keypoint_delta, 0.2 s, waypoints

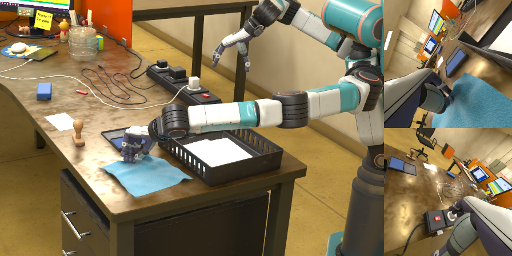R 168 687 2068, 0 100 0, -96 0 26, 93, tips 15 -10 122, 21 103 119, 4 105 123, -13 105 119, -28 101 98. L -119 837 1638, -34 94 -1, 57 20 -80, 0, tips 15 -47 121, 21 -61 123, 4 -49 123, -12 -49 119, -28 -52 107. Camera 858, 2 41 91, 100 -5 0

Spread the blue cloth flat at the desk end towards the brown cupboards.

R500500500 L499500501521507471480492529t499531502i500479501m499470502r499469502l497472500
